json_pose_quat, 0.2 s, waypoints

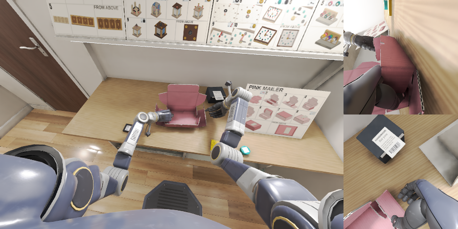R 607 -168 867, 0 76 -64, 40 -59 -70, 42, tips 15 19 124, 21 75 125, 4 76 125, -13 76 122, -27 79 110. L 585 103 802, 78 -5 -63, 2 100 -5, 0, tips 15 -43 122, 24 -56 126, 6 -53 124, -11 -43 56, -22 -42 51. Base. Camera 104 10 1472, 59 8 -81, 14 -99 0
{"right": {"position": [0.607, -0.168, 0.867], "rotation": [0.412, -0.887, -0.187, -0.087], "gripper": 0.042, "thumb": [0.015, 0.019, 0.124], "index": [0.021, 0.075, 0.125], "middle": [0.004, 0.076, 0.125], "ring": [-0.013, 0.076, 0.122], "little": [-0.027, 0.079, 0.110]}, "left": {"position": [0.585, 0.103, 0.802], "rotation": [0.431, -0.001, 0.902, -0.027], "gripper": 0.000, "thumb": [0.015, -0.043, 0.122], "index": [0.024, -0.056, 0.126], "middle": [0.006, -0.053, 0.124], "ring": [-0.011, -0.043, 0.056], "little": [-0.022, -0.042, 0.051]}, "base": [0.000, 0.000, 0.000]}

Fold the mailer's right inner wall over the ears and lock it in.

{"right": {"position": [0.599, -0.170, 0.854], "rotation": [0.428, -0.881, -0.183, -0.083], "gripper": 0.031, "thumb": [0.016, 0.029, 0.123], "index": [0.021, 0.070, 0.125], "middle": [0.004, 0.074, 0.125], "ring": [-0.013, 0.072, 0.122], "little": [-0.027, 0.075, 0.110]}, "left": {"position": [0.585, 0.102, 0.795], "rotation": [0.430, 0.003, 0.902, -0.028], "thumb": [0.019, -0.077, 0.102], "index": [0.019, -0.034, 0.116], "middle": [0.005, -0.035, 0.112], "ring": [-0.011, -0.043, 0.055], "little": [-0.021, -0.041, 0.051]}}
